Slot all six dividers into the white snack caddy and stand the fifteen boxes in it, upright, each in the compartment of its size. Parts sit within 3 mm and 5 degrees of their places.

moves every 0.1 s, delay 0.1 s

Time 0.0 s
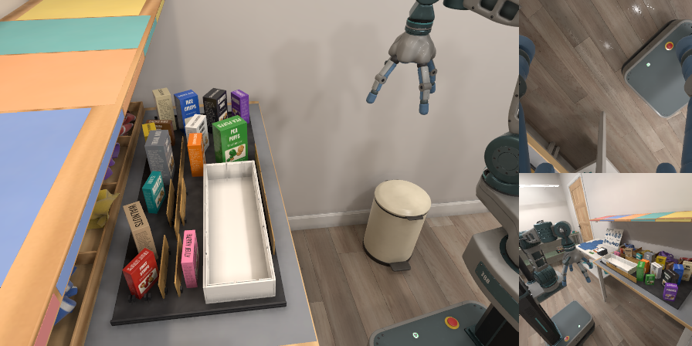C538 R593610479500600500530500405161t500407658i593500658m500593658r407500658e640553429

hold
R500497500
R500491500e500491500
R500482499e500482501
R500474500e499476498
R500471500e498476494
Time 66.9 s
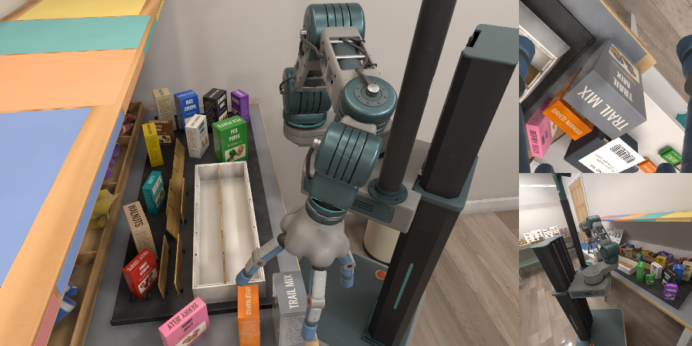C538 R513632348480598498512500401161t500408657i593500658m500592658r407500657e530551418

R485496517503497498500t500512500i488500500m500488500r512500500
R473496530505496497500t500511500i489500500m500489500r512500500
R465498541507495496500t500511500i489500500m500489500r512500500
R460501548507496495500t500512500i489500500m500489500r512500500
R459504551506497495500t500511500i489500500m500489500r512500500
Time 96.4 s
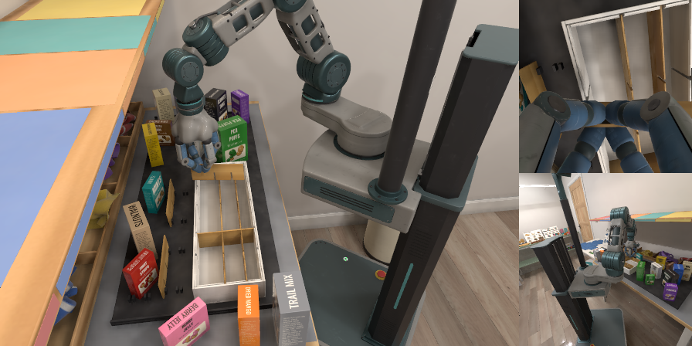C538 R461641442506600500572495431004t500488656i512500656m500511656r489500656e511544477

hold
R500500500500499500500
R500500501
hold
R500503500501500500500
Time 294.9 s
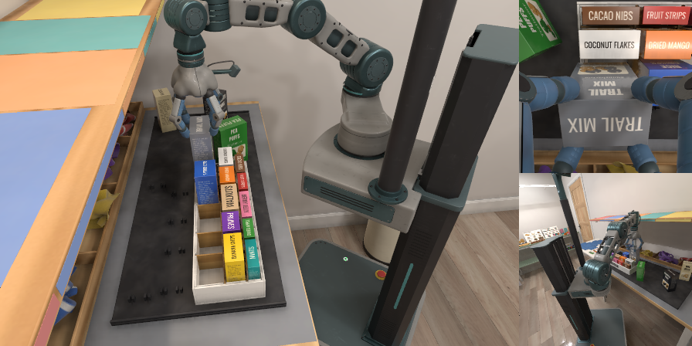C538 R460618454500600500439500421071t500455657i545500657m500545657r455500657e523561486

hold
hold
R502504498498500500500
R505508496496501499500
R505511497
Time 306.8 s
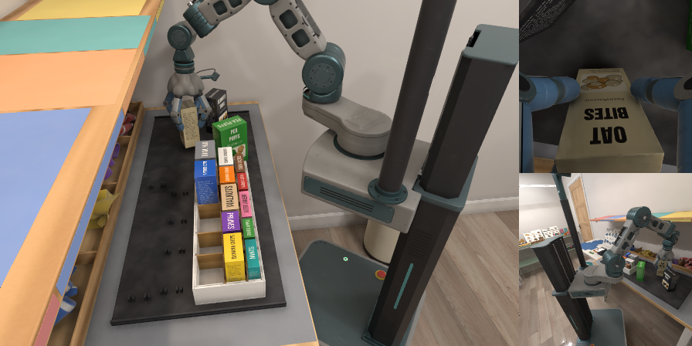C538 R442648510496599490465489407071t500455656i544500657m500545657r455500657e505546506

R512506495
R505506498500500499500
R500504500
hold
R500500500
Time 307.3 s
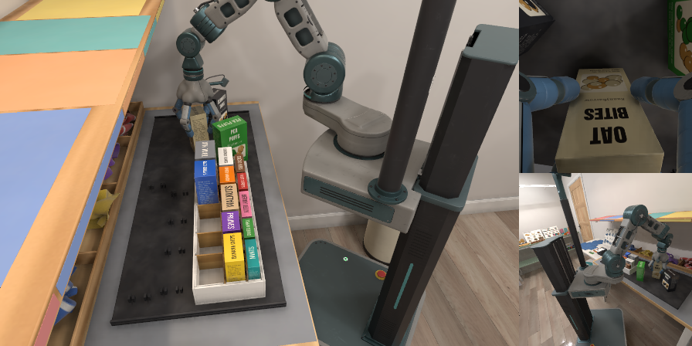C538 R448651507497600491464491407071t500455656i544500657m500545657r455500657e507544504

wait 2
R500499500t500507499i490500498m500489498r511500498
Rt500499500i499500500m500499500r499500500
Rt500498500i502500500m500502500r498500500
R500499500t500496500i504500500m500504500r496500500
Rt500494500i507500500m500506500r495500500
Rt500494500i507500500m500506500r494500500
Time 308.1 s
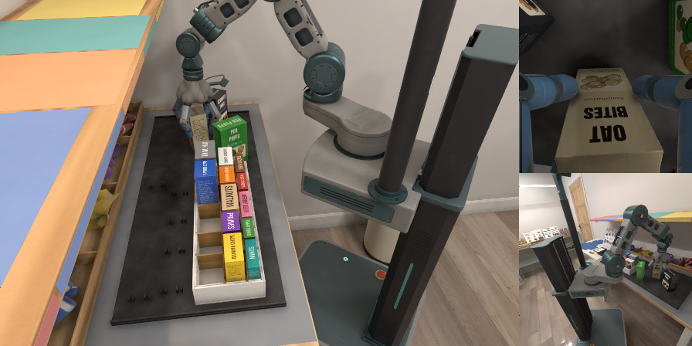C538 R448651507497600491464491407076t500452657i547500657m500547657r451500657e507544504

Ri505500500r496500500
Rt500499500r498500500
R500495501
R500487501
R501480502
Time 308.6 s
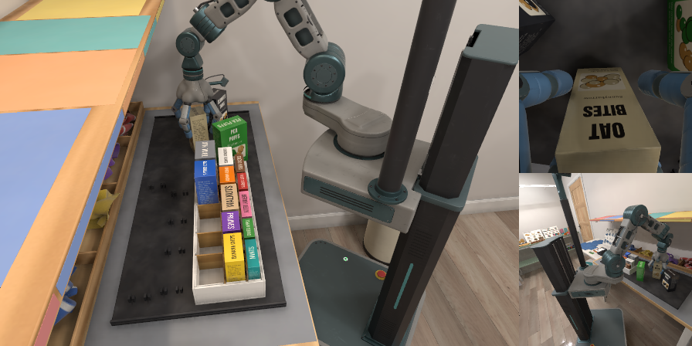C538 R448650507497600491464491407087t500447657i553500657m500553657r447500657e508543504

R501477502
R501478502
R501479502
R500480502
R500480502
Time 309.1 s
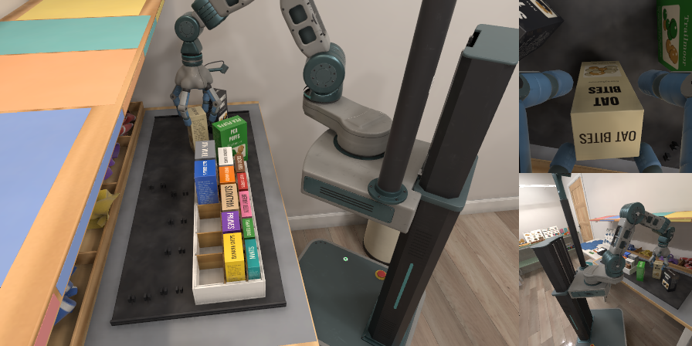C538 R448638508497600491464491407087t500447657i553500657m500553657r447500657e514540504

R500481501501500500500
R500482500503500499500
R500488497505499498500
R499497494506499498500
R498503495506499498500
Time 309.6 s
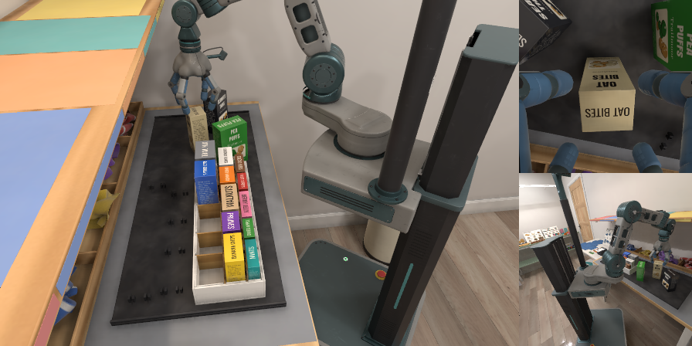C538 R448630508499600496465496407087t500447657i553500657m500553657r447500657e515539501

hold
hold
R501500500
hold
R500501500
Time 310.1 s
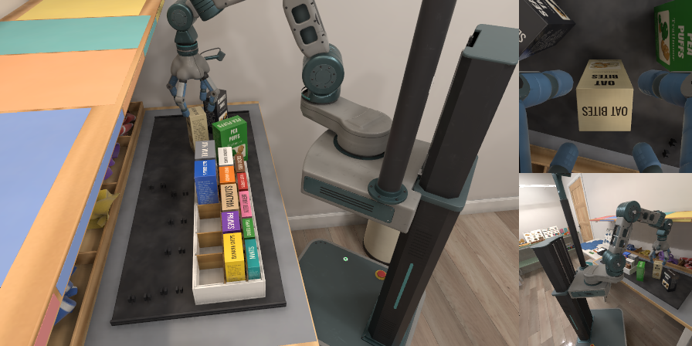C538 R448631507500600500465500406087t500447657i553500657m500553657r447500657e514539499

R499509501
R499517501
R499520500
R500516500
R501509500
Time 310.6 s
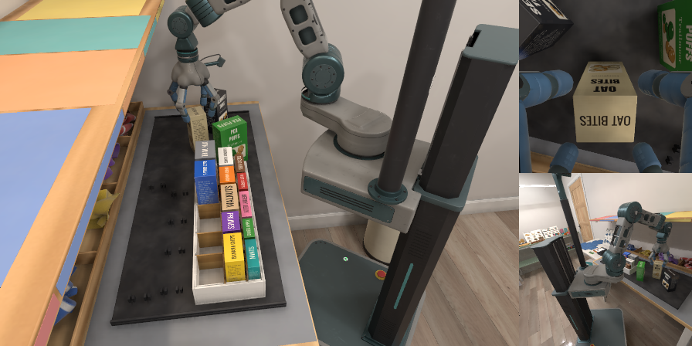C538 R447638507500600500465500406087t500447657i553500657m500553657r447500657e511541500

hold
R500500500
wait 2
Rt500504500i495500500m500495500r505500500
hold
Rt500504500r505500500
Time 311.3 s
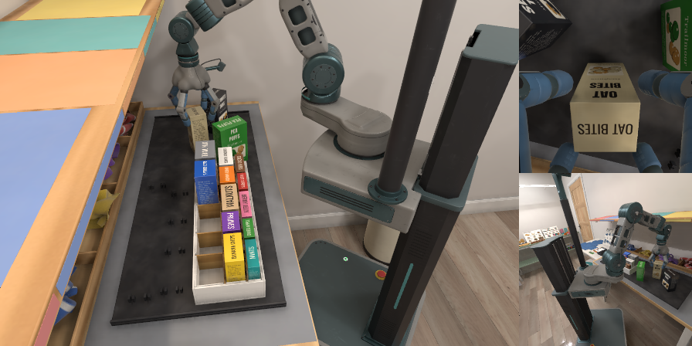C538 R448639507500600500465500406084t500449657i551500657m500551657r448500657e511541500

Rt500504500i495500500m500495500r505500500
Rt500504500i496500500m500496500r505500500
Rt500504500i496500500m500495500r505500500
Rt500500501i499500500m500499500r501500500
Rt500505499i491500498m500491498r510500498
Rt500511498i482500496m500482496r518500496
Rt500515496i477500494m500477494r523500493
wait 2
Rt500512497
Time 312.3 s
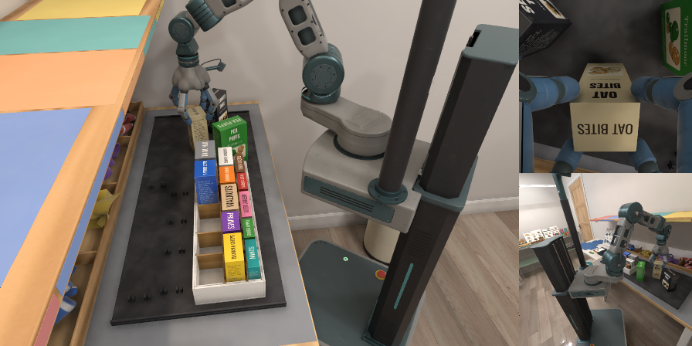C538 R447639507500600500465500406071t500455657i545500657m500545657r455500657e511541500

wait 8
R501489498500501500500
R501477494500502501500
R502464482500503501500
R503455470500504501500
R503451461500504501500
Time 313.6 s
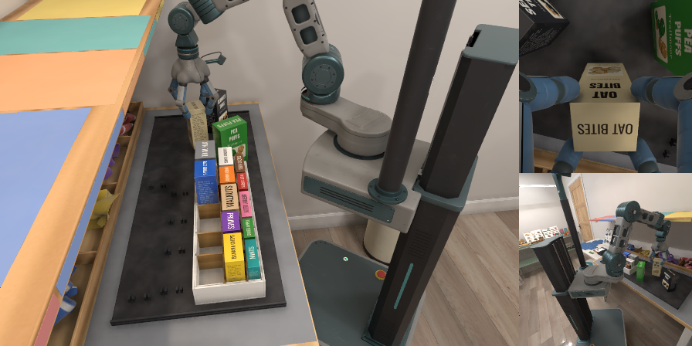C538 R448629502499600500462500408071t500455657i545500657m500545657r455500657e517537496

R505451456499505501500
R506453452499505502500e516495488
R506456449499505502500
R507461446499505502500
R507468443498505502500
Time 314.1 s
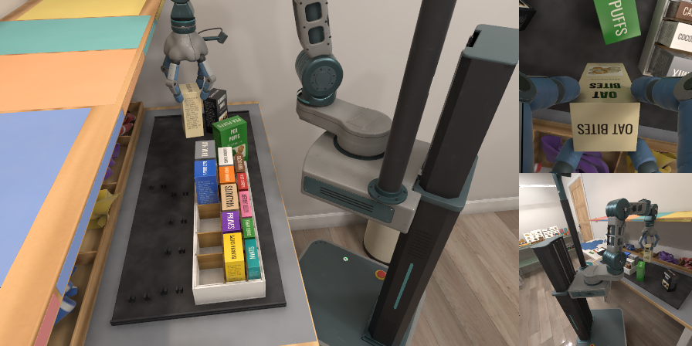C538 R451604479495600500454497411071t500455657i545500657m500545657r455500657e526534489

R509479438498505501500
R510488436497506500500
R510495434497506500500
R511498434498505500500
R512500434498505499500
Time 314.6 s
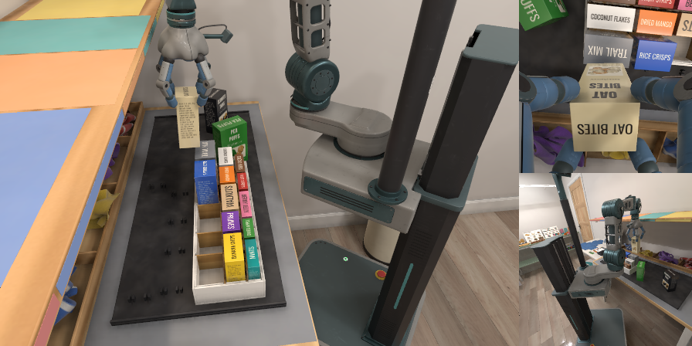C538 R455596446493600497445494417071t500455657i544500657m500545657r455500657e524534479

R512502434498505499500
R512508436498505499500
R512515438499504499500
R512525442500502498500
R512534447501500497500
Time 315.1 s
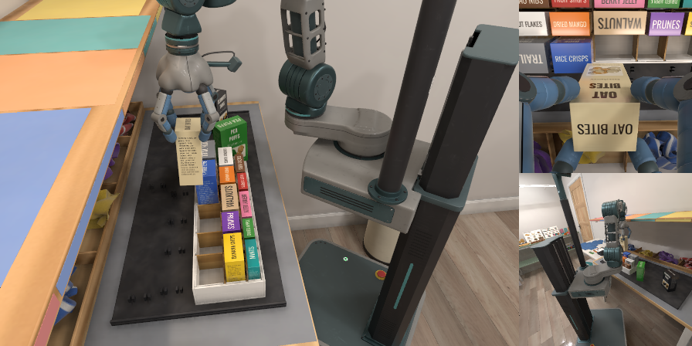C538 R461600416494600496438493422071t500455657i544500657m500545657r455500657e518535466

R511536454502500497500
R510533462502499497500
R509525473
R507517483501499499500
R504508493
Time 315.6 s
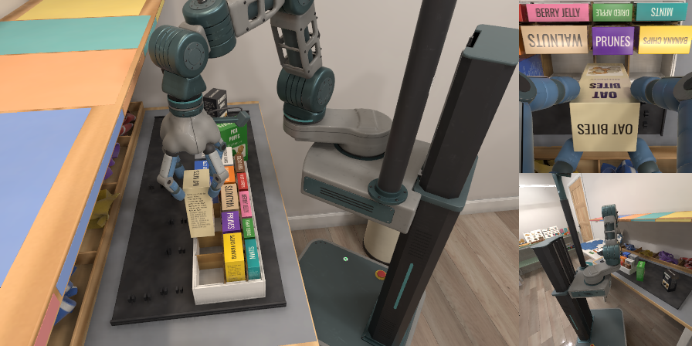C538 R467617392499600500438499421071t500455657i544500657m500545657r455500657e511539448

R501503498
hold
hold
hold
R502505500
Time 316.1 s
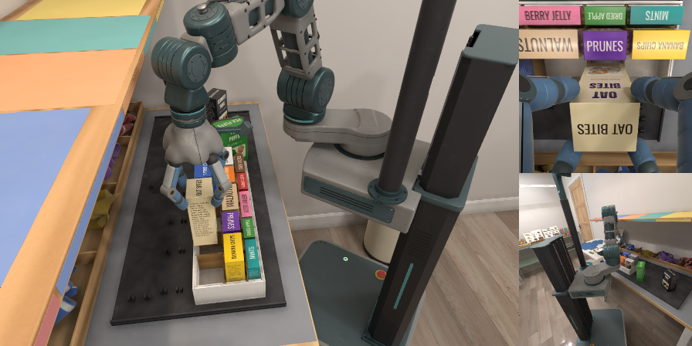C538 R468619391500600500438500421071t500455657i544500657m500545657r455500657e511539447

R505510501499500499500
R504513501
R502514501
R500517500
R500521500
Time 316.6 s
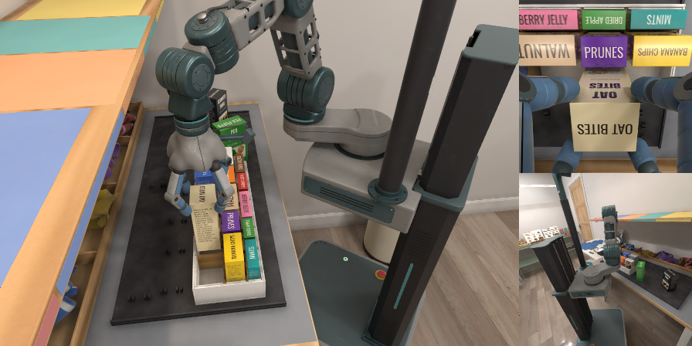C538 R469624391501600499438500421071t500455657i544500657m500545657r455500657e510539447

R500524500
R500525501
R500521500
R501515501
R501507500
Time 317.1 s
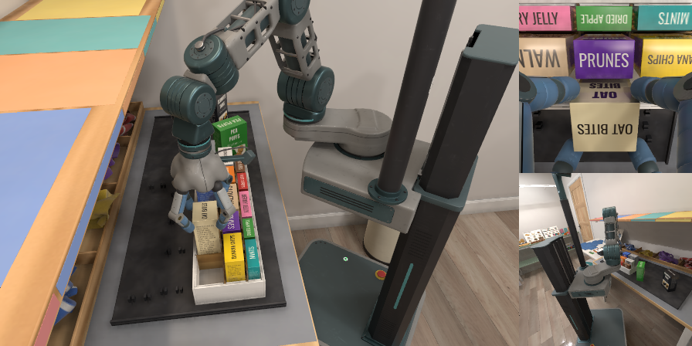C538 R469636391501600499438500421071t500455657i544500657m500545657r455500657e508541445

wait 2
Rt500509498i484500496m500484496r516500496
R500499500t500503499i495500499m500495499r505500499
Rt500499500i501500500m500501500r499500500
Rt500497500i503500500m500503500r497500500
Rt500495500i505500500m500505500r495500500
Rt500493500i507500500m500507500r494500500
hold
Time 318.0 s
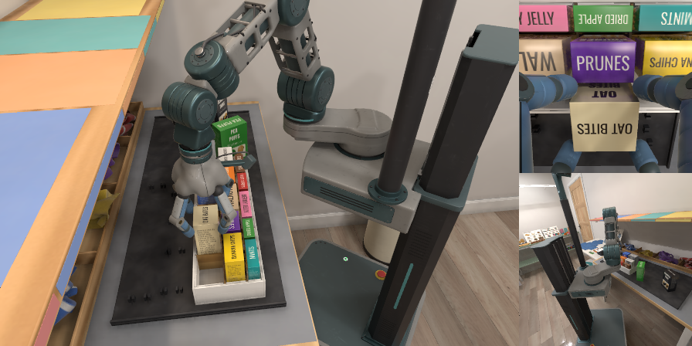C538 R469637391501600499438500421079t500451657i548500657m500549657r451500657e508542444

Rt500497500m500503500
Rt500497500i504500500m500503500r496500500
Rt500498501r497500500
hold
hold
Rm500501500
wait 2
R500489501
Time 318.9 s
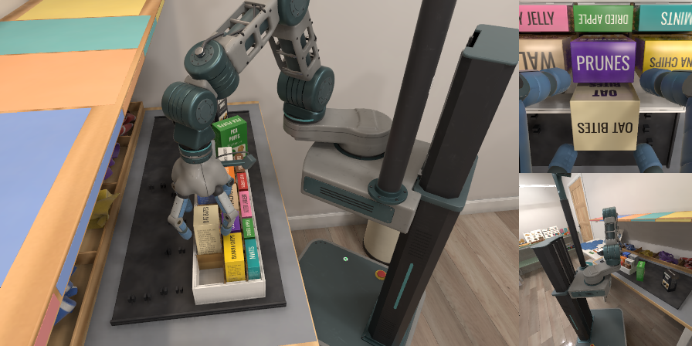C538 R469637391501600499438500421091t500445658i555500657m500555657r445500657e508542444

R500479502
R500474505500504501500
R501476512499509501500
R501481525499513501500
R502487539499517500500
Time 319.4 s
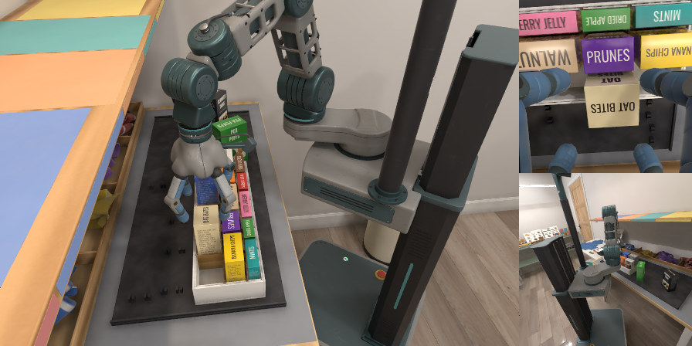C538 R469627395499600498432498427092t500445658i555500657m500555657r445500657e511539449

R502493549500519500500
R502497553500520499500
R502500555501519499500
R502501557501519499500
R503502557501518498500
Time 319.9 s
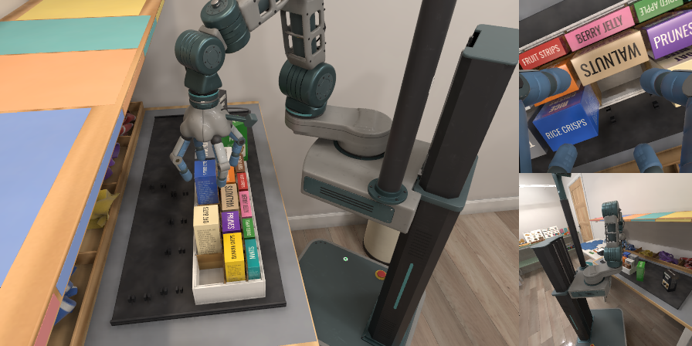C538 R470625424499600498410498457092t500445658i555500657m500555657r445500657e521534471

R503502558501518498500
R503502557502517499500
R503502557502517499500
R504502557501517499500
R504503558501516500500
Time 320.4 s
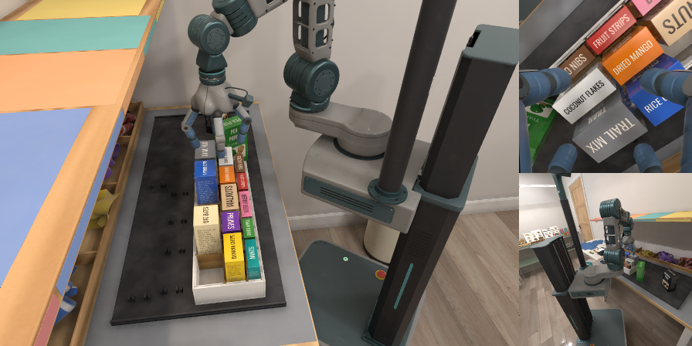C538 R472626454500600500401500487092t500445658i555500657m500555657r445500657e531533485

R504504557501515500500e516499522
R504506556501515500500
R504509554501515500500
R505511550501513500500
R504510538500510500500
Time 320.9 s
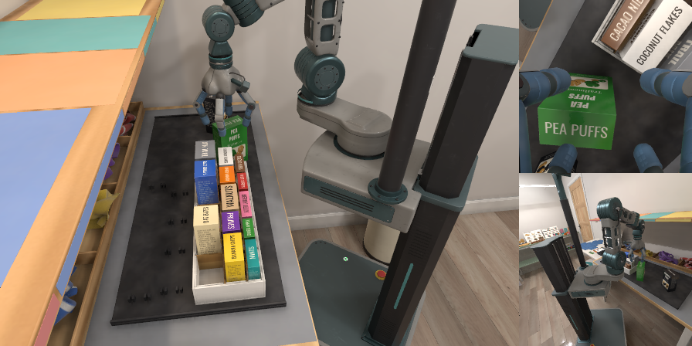C538 R474629480500600500401500511092t500445658i555500657m500555657r445500657e537533493

R503508526500507500500
R501505513
hold
R500500500
hold
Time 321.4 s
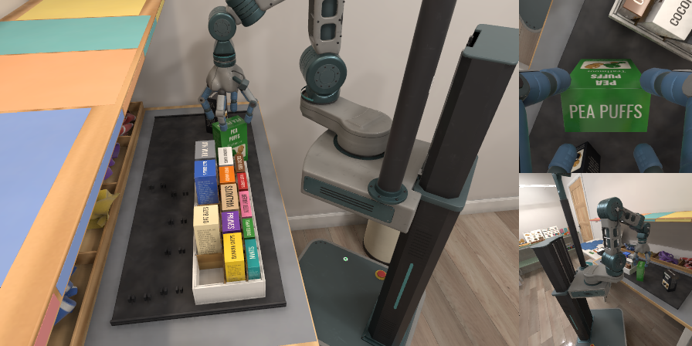C538 R475632489500600500402500520092t500445658i555500657m500555657r445500657e538533495

hold
R500508500
R500515500
R500517500
R500514500
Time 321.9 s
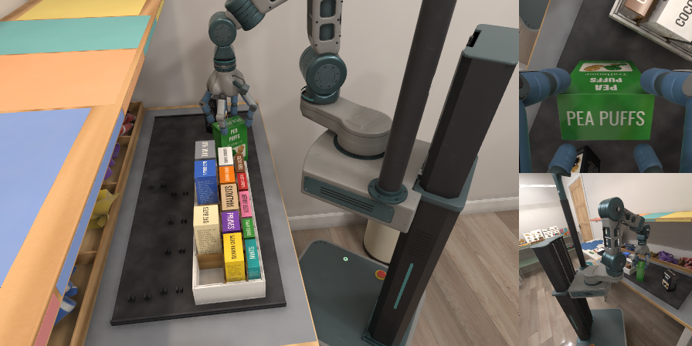C538 R475636489501600500402500519092t500445658i555500657m500555657r445500657e537533495

R500508500500500501500
R500503500
hold
hold
Rt500505500i495500500m500495500r505500500
hold
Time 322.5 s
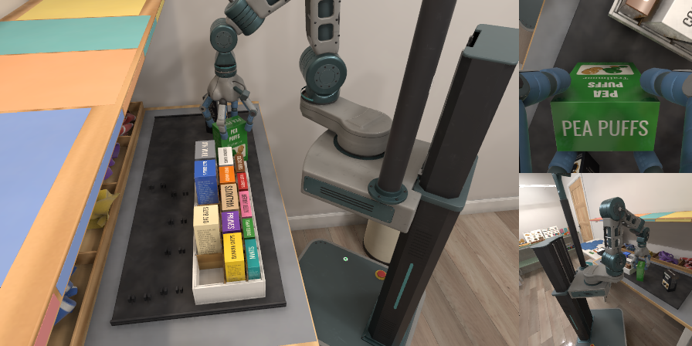C538 R475639489500600500402500519091t500445658i555500657m500555657r445500657e535533495

Rt500505500m500495500r505500500
Rt500505500i495500500m500495500r505500500
Rt500505500i495500500m500495500r505500500
Rt500506500m500495500r505500500
Rt500501500i499500500m500499500r501500500
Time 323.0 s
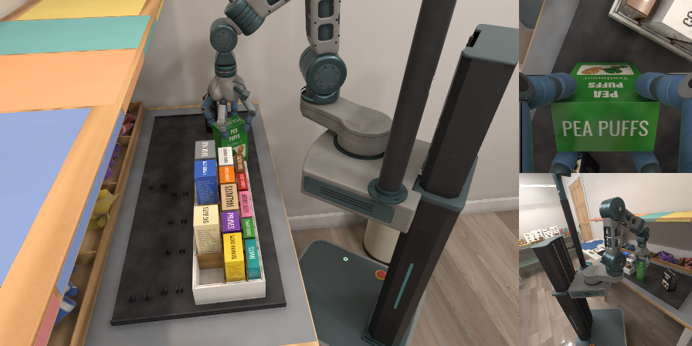C538 R475639489500600500402500519077t500452658i549500657m500548658r451500658e535533495

Rt500506498i491500498m500491498r509500498
Rt500512497i483500496m500482496r518500496
Rt500516496i477500494m500477494r523500494
Rt500514496
hold
Rr521500494
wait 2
R501488498500498500500
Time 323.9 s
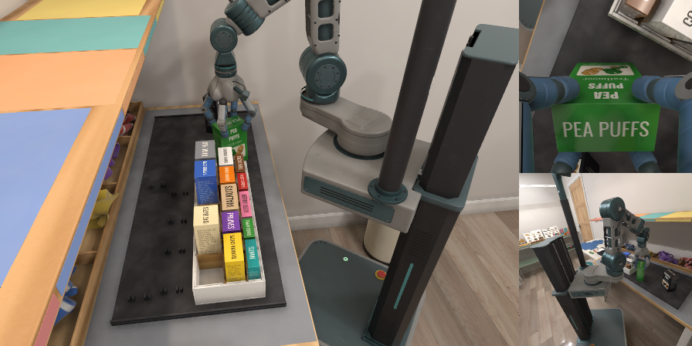C538 R475639489500600500402500519072t500455657i546500657m500546657r454500657e535533495

R501475497501495500500
R502460493503492500500
R504450488503489500500
R505445482502487501500
R506446479501486501500
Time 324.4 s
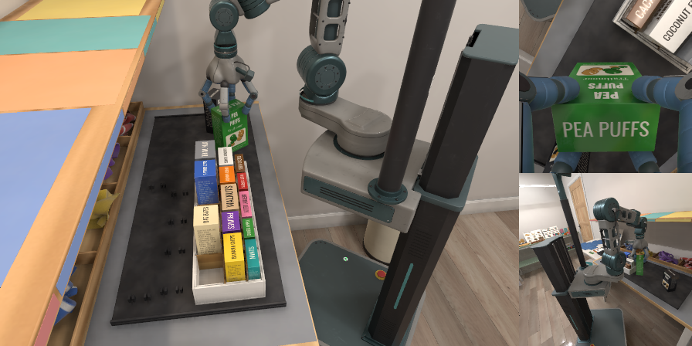C538 R476622486499600503400498506072t500455657i546500657m500546657r454500657e543533495

R505450472500485501500
R504456465499484502500
R501466457499482503500
R497476451499481503500
R494487446500481501500
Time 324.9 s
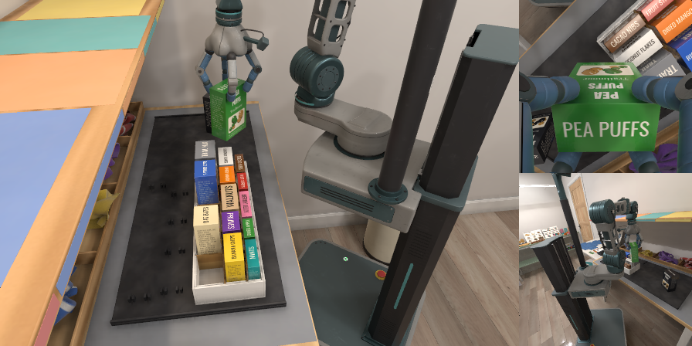C538 R478598465493600501404493474072t500455657i546500657m500546657r454500657e547534496

R494493444500481501500
R494497444500480501500
R494499444501480501500
R494501443501480502500
R495502443501481503500
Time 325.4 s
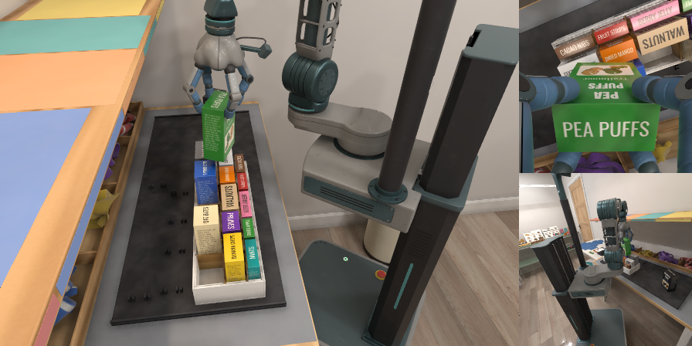C538 R474597436491600500419493442072t500455657i546500657m500546657r454500657e533533484

R495503446501482503500
R495504450500483504500
R496504461500486503500
R498503474500490503500
R498501487500495502500
